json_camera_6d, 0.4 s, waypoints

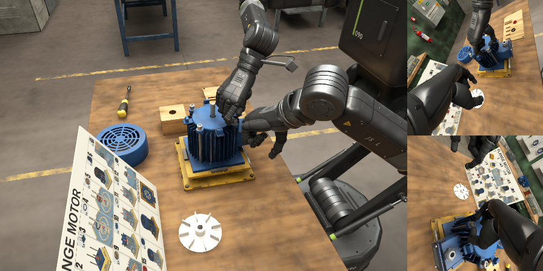R 84 -43 845, -9 72 69, -56 53 -63, 11, tips 17 28 107, 17 66 108, 6 43 74, -10 40 66, -21 39 60. L 132 28 683, 1 77 64, 72 43 -54, 22, tips 15 -21 124, 15 -72 125, 6 -44 74, -10 -40 66, -21 -39 59. Base. Camera 702, -1 -77 -64
{"right": {"position": [0.084, -0.043, 0.845], "rotation": [0.825, 0.440, -0.356, -0.558, 0.535, -0.634], "gripper": 0.011, "thumb": [0.017, 0.028, 0.107], "index": [0.017, 0.066, 0.108], "middle": [0.006, 0.043, 0.074], "ring": [-0.010, 0.040, 0.066], "little": [-0.021, 0.039, 0.060]}, "left": {"position": [0.132, 0.028, 0.683], "rotation": [0.690, -0.468, 0.553, 0.724, 0.434, -0.536], "gripper": 0.022, "thumb": [0.015, -0.021, 0.124], "index": [0.015, -0.072, 0.125], "middle": [0.006, -0.044, 0.074], "ring": [-0.010, -0.040, 0.066], "little": [-0.021, -0.039, 0.059]}, "base": [0.000, 0.000, 0.000]}

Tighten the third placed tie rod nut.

{"right": {"position": [0.083, -0.042, 0.846], "rotation": [0.851, 0.412, -0.325, -0.515, 0.533, -0.672], "gripper": 0.011, "thumb": [0.017, 0.028, 0.107], "index": [0.017, 0.065, 0.108], "middle": [0.006, 0.043, 0.075], "ring": [-0.010, 0.040, 0.066], "little": [-0.021, 0.039, 0.059]}, "left": {"position": [0.132, 0.029, 0.683], "rotation": [0.690, -0.467, 0.553, 0.724, 0.434, -0.537], "gripper": 0.022, "thumb": [0.015, -0.021, 0.124], "index": [0.015, -0.073, 0.125], "middle": [0.006, -0.044, 0.075], "ring": [-0.010, -0.040, 0.066], "little": [-0.021, -0.039, 0.059]}, "base": [0.000, 0.000, 0.000]}
